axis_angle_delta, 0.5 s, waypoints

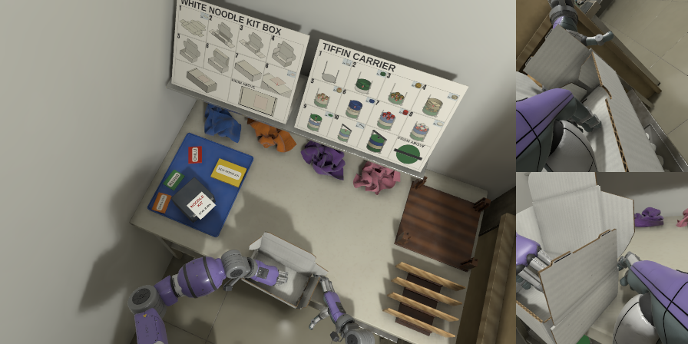R 492 -27 825, -25 67 -71, 91 40 6, 96, tips 15 -36 107, 26 138 96, 4 130 108, -13 130 104. L 495 142 814, 24 2 -97, -18 98 -2, 96, tips 12 11 123, 18 -101 126, 4 -104 125, -13 -104 122. Base. Camera 276 47 2332, 33 20 -92, 50 -86 -1

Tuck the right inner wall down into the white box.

right position: 1.8 3.5 0.3; rotation: 0.69 0.42 -0.59 18.8; thumb: 0.0 0.0 0.0; index: -0.5 -0.8 1.1; middle: 0.0 0.0 0.0; ring: 0.0 0.0 0.0
left position: -0.2 0.2 -1.6; rotation: 0.57 0.78 -0.26 1.2; gripper: 9.6; thumb: 0.3 -0.2 0.1; index: 0.3 -0.2 0.0; middle: 0.0 0.0 0.0; ring: 0.0 -0.1 0.0
base: 0.0 0.0 0.0
